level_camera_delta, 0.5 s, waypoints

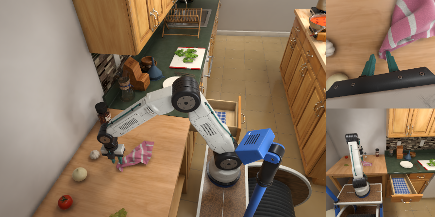R -327 962 681, 0 100 0, 99 0 -12, 30. Camera 1924, -5 66 75, 100 8 0

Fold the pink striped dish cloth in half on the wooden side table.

R573463504500550500493
